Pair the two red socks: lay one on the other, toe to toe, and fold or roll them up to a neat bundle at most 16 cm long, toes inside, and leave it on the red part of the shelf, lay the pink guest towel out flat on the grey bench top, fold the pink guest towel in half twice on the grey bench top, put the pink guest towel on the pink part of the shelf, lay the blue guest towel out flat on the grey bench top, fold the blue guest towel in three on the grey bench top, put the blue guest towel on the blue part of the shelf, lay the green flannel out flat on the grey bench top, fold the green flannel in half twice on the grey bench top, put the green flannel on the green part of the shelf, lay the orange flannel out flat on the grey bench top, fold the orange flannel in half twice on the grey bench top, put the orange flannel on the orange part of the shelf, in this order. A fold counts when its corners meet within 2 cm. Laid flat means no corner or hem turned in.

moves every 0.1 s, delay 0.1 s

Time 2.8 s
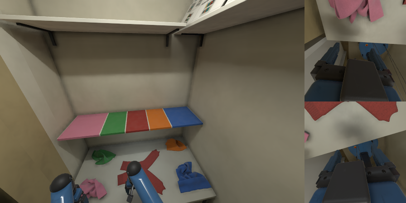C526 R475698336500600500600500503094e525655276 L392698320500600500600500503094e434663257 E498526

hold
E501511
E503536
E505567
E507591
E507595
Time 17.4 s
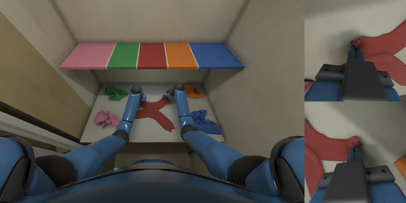C554 R532686395476591534567490574005e550642296 L477687384509596527592503460005e454644292 E500554

R497482497506494497500 L502482503505514500500
R498484497506494497500 L502483502505514501500
R500486497506494497500 L502484501505513502500
R500486497505494497500 L501485499506513503500
R500486497505494497500 L501486498506513504500
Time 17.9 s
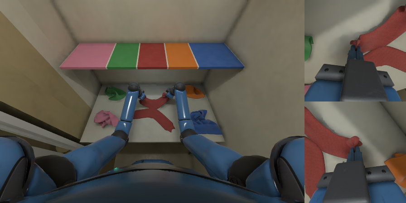C554 R531677394477588542558478579005e549644291 L478677385515593533578509438005e453645290 E500554

R500486497505494497500 L502487499506513504500
R500486497504494497500 L502487500506512505500
R501486497504494496500 L502487500506512505500
R501487496504493496500 L502487500506513504500
R500488497505493497500 L502488500506513504500
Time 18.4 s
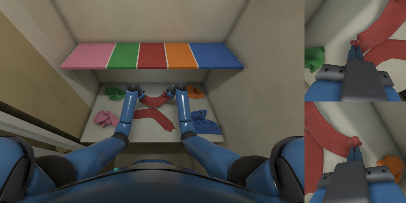C554 R531669392477586546546468582004e549646289 L479670385516590540560523423005e453646289 E500554

R499488497505494497500 L501488499506513505500
R499489497504494497500 L501489499506513505500
R500490496504493497500 L501490499506512504500
R500491496505494497500 L501490500506512504500
R500492497505494497500 L501491500506513504500
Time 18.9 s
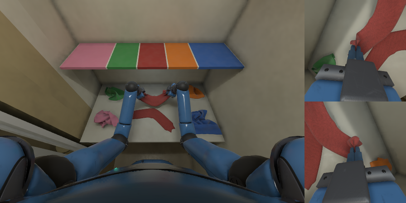C554 R531663390476583551534458584004e550647287 L479664385519587546538537415005e453647287 E500554

R500492497505493496500 L501492500506513505500
R500493497504494496500 L501493500506512505500
R500494497504494497500 L501494500506512504500
R500495497504494498500 L500495500505511503500
R500496497503496498500 L500497500504509503490
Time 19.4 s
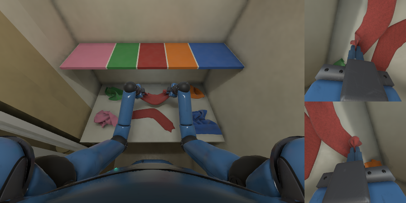C554 R531660389475580555521449584004e550648284 L480660385523583550513548414005e452648285 E500554

R499497498502497498500 L500498500503506502500
L500499500502503501500
hold
hold
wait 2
R502502496 L501501500501502501500
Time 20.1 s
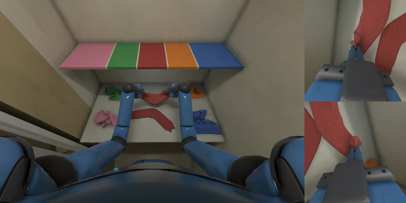C554 R531659388475579556517447583004e550648284 L480659385525582552506552415005e451648285 E500554

R505504491 L502504501501504501500
R506506487 L502506501501505502500
R506507484 L502507501501507502500
R506509481 L502508500501508502500
R506509480 L500508500502508502500
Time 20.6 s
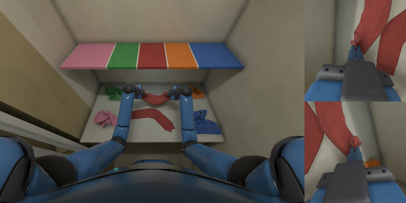C554 R533662382474579556517447583004e551651276 L481662385528582550496553415005e451648285 E500554

R505509480 L500508500502508503500
R503509479 L501508500501508503500
R502509479 L501508500501508503500
R501508480 L500508500502509502500
R500507480 L500508499502509502500
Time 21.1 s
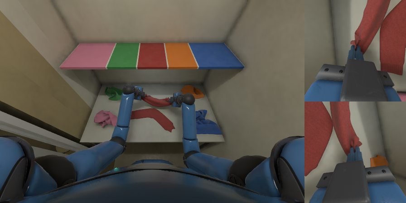C554 R535667370475579556517447583004e552655264 L481667386531582548481555419005e450648284 E500554

R499507480500499500500 L500507499502508503500
R499506480501496498500 L499506496502510503500
R498506480502492497500 L497505492502512504500
R496505480502490497500 L494505486503513504500
R493505479502490496500 L492504480503514504500
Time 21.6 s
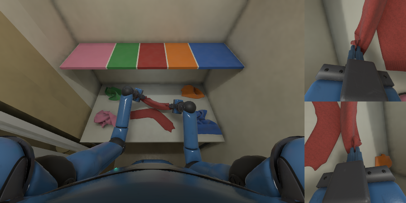C554 R534671359472579555509445583004e552656253 L480670383536582545462557427005e449650281 E500554

R491505479502490496500 L490505475503514504500
R490505479502490496500 L490505474503514504500
R491507481502489496500 L491507477503514503500
R493508482503488496500 L493509480503514503500
R494511483503488496500 L494512482502514502500
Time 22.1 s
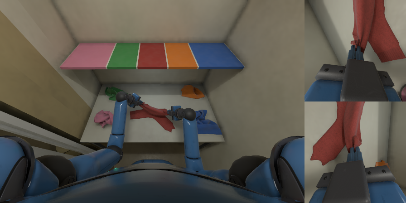C554 R530674349468579552488442580004e552656242 L475674371542582540441558443005e446653271 E500554

R493513484503487496500 L494513483502515502500
R494515484503487495500 L493515485502515502500
R495516485503487495500 L494517486502515501500
R495518487503486496500 L496518488501515501500
R496519490503486496500 L497518490501515501500
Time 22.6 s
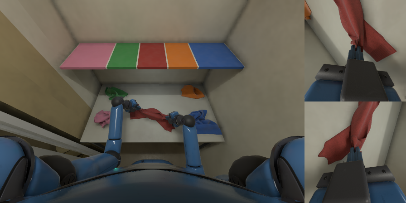C554 R526682340462579548464439571004e553655234 L472682362549582530427557464005e444654267 E500554

R497518493504487496500 L497518494501513501500
R498517495504488496500 L498517495501512501500
R499514497503491497500 L499513497501510501500
R499510498502493497500 L499510498500507500500
R500506499
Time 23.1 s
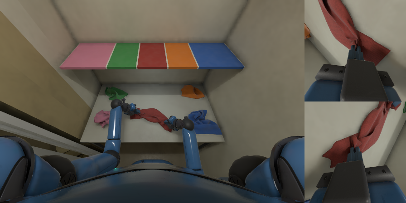C554 R525691337457579544446438558004e552655232 L471691359554582520420557482005e443654268 E500554

hold
L500500500
hold
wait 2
R499493501 L500494500
R498485502501499499500 L501487500501500501500
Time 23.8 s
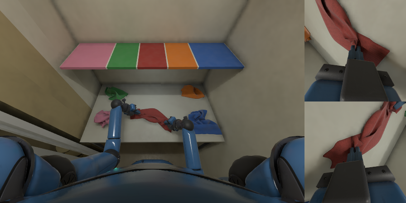C554 R525692337457579544445439556004e552655232 L471691359554582519420557483005e443654269 E500554

R498478503501498499500 L503480502502500501500
R499475505501497499500 L504475505
R499473509501497499500 L505472507502500500500
R499473512501497499500 L505472508502500501500
R499474513502497498500 L505474509502500501500
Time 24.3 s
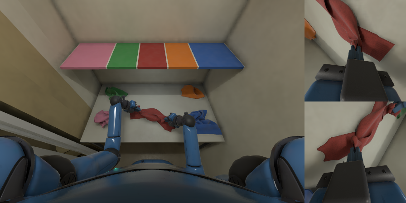C554 R524679340457579544441439553004e552656240 L473679361553582522419557484005e444653272 E500554

R500476514502497498500 L505475510502499501500
R501478516502497497500 L506478511503499501500
R502479517502496496500 L506480513503499502500
R502481519502496496500 L506482515504499502500
R503483522502496496500 L507482518504499502500
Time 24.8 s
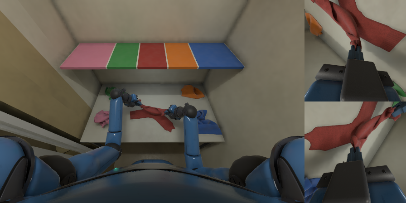C554 R525666349458580544435440546004e552656254 L476667367550582526418555485005e445650280 E500554

R504484525502496495500 L507483520504499503500
R504484526502497495500 L507484522504499503500
R504486526502497495500 L506487523504498502500
R504489525502497496500 L506489522504498502500
R504491521502497497500 L505492519503499502500
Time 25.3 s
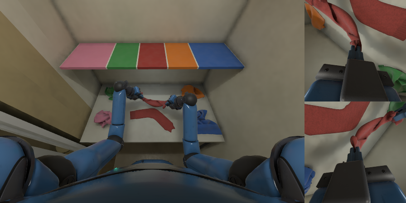C554 R527658362462582544427445540004e551653271 L480659379546582534416552487005e448646289 E500554

R504494515501498498500 L504494514502500501500
R502497508 L502497507
hold
R500499499
hold
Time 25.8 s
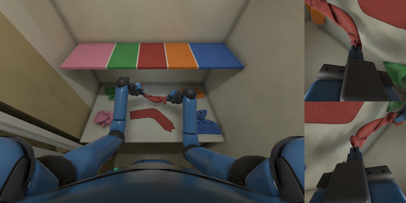C554 R528656368463582544425446538004e551652275 L481657384545582536415551488005e448644292 E500554

hold
hold
R503503505501500499500 L503502506501499501500
R507505509502501499500 L506505511501498501500
R510508511502502499500 L509508515501498501500
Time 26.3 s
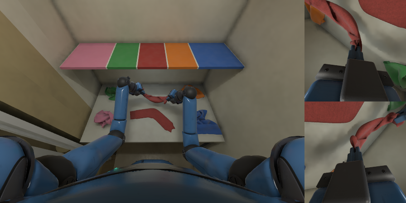C554 R529657370464582545425446537004e552652276 L482658386543582537415551487005e449644293 E500554

R512512512502503498500 L511510517502497502500
R513514513503504498500 L511512517502497502500
R512514512503504498500 L510514515502496502500
R510515509503503498500 L507514512502496502500
R508515506503503498500 L506514509503496502500
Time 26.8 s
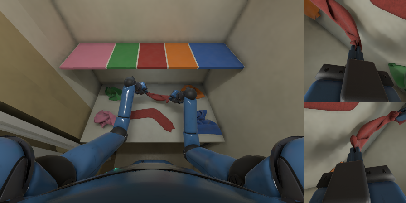C554 R536665376470581551425447540004e552652274 L488665395538582542414548483005e452642295 E500554

R506515503503504498500 L504514506502496502500
R503514501503504498500 L502516503502496502500
R501516498503502499500 L500517500
R499517496 L498518496501499501500
R497518491 L495518491
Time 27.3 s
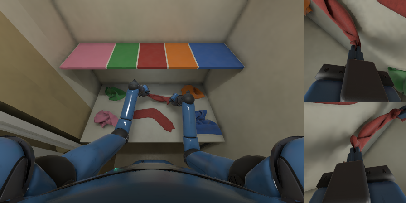C554 R537674377474579556426447541004e552654268 L488674396534582546414547479005e453644292 E500554

R494517487500501500500 L494517486
R494515484 L493515484
R495512483499501501500 L494512484499501499500
R494509483499501502500 L494509484499502499500
R493508483499501503500 L493509483498503499500
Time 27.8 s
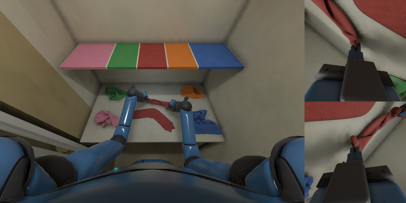C554 R534682369474579556428446543004e552655259 L485682388535582545414547480005e451648284 E500554

R493507482498501503500 L493507481498503498500
R493505480498501503500 L493507480498502498500
R492505478498501503500 L493506479499502499500
R492505478499502503500 L493505479499503499500
R492506479498502503500 L492505479498503498500
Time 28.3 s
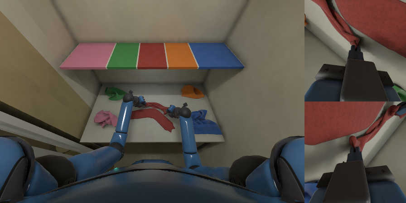C554 R530685357471579554432443546004e552656248 L481685377539582541415549483005e448652275 E500554

R493506480498501504500 L492506479497503497500
R493506481497500505500 L492506480496504497500
R493506481497500505500 L492505481496504497500
R493505482497501504500 L493504482496504497500
R493504483497501504500 L494504484496504497500
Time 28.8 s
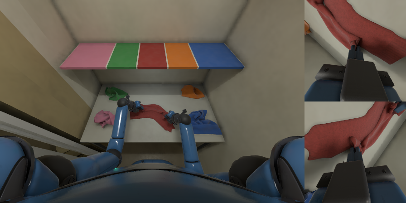C554 R526688347465579551438440550004e553656239 L477688366547582533417553485005e445654268 E500554

R494503486498500503500 L495503487496504498500
R496503490498500503500 L496502491
R498502495 L499501495499501499500
hold
hold
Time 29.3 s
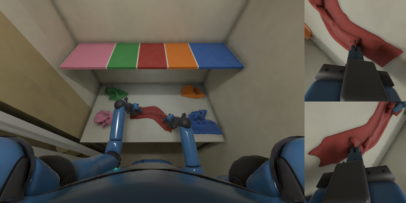C554 R524690342462579549440439552004e553656235 L475689362550582528418555486005e445654267 E500554

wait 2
R500500498 L498500499499501500500
R501501496499500501500 L497501497
R501502494499500502500 L496502496498501499500
R502503493498500502500 L496503495497502499500
R502503492498500502500 L495503494497502499500
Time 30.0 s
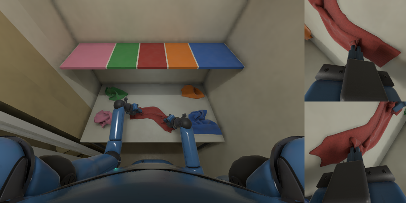C554 R524690341461579548441439553004e553655233 L474690361551582525418555485005e444654267 E500554

R502503491498500502500 L494503493496502498500
R502504491498500503500 L494504493496502498500
R501504492498500503500 L496503494497502499500
R501503493 L497502495498502499500
R501501495499500501514 L497501496498501499514
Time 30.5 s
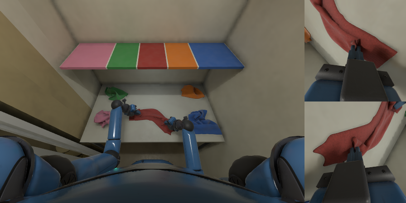C554 R525692336457579545444438555004e552655230 L471692358554582518419557485005e443654268 E500554

R502499497499500501504 L497500498499500500503
R502499498499500500508 L498499499500500500508
R501498499 L499499500
R501498499500500500507 L499499500500500500508
R501498499 L498499500
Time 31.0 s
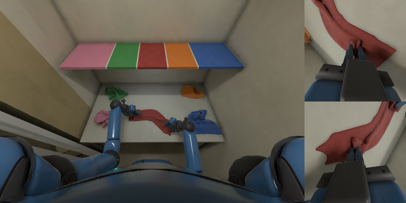C554 R526692335457579544444439556007e552655230 L470692357555582517420557484018e443654268 E500554

R501499498500500500518 L498499499500500500507
L499498499
R501499499 L499498499
hold
hold
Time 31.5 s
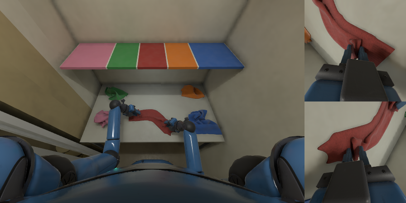C554 R527691334457579544444438556025e552655229 L469691357555582517420557484026e443654267 E500554

L500500500
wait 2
L500500500500500501500
R501500499498500498500 L498500500499500502500
R502500498496501496500 L497500499498501504500
R503500497494500494500 L495501499498501507500
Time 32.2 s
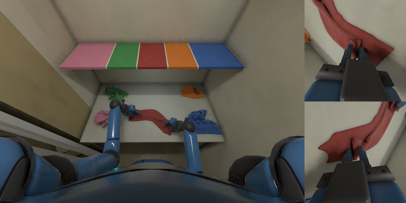C554 R527692334458581542443441557025e552655230 L469691357553583516418555484026e443654268 E500554

R505501495492500492500 L494501499497501508500
R506501494491500491500 L493501499496501509500
R506501493491500491500 L491501499496501510500
R507500493493500493500 L489500499497501508500
R509500493495500496500 L488500498498500505500
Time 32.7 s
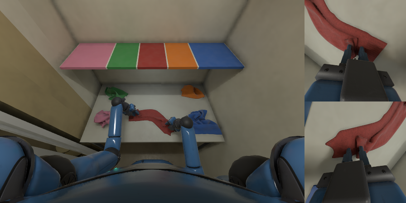C554 R530692331471591530436459565025e553656236 L465692356539592510410540483026e444653272 E500554

R509500491 L487500498
R509500489 L486499497
R511500488 L485499497
R512500489500500499500 L484500497
R511500489 L484501498
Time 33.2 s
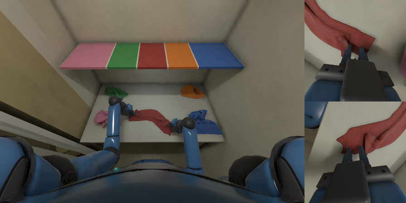C554 R535692326473593527435462566025e552655231 L457692355537593509409538482026e442653271 E500554

R511499489500500500500 L484501498
R511499489501500501500 L485499498502498500500
R510496489502500502500 L486496498504495500500
R509488489503500503500 L486488497505491500500
R510481489504500504500 L487480498507489499500
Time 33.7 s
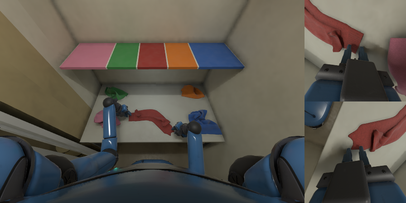C554 R541691319472592529436460565025e549653224 L449691354536592514410539479026e441654267 E500554

R509476489504500504500 L487476499507489499500
R508474491504500504500 L488474499506490499500
R506477494503500503500 L490477499505492499500
R504483496502500502500 L493483499504495499500
R502491498 L497491500
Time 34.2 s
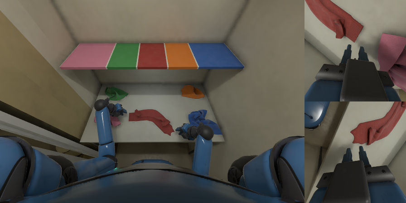C554 R545678315466587535439451562025e545652221 L442678353534589531416543468026e440655262 E500554

L500497500500499500500
hold
L500500500
hold
hold
hold
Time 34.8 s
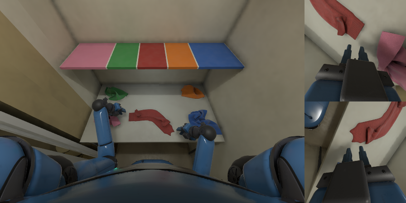C554 R546677314465587535439450562025e545652221 L442677353534588532416544467026e440655262 E500554

L500501500
Re499493497 Le501494497
Re498487496 Le501489495
R500501500e498483495 Le501486494
Re498482494 Le502485494
Re498480494 Le502483494
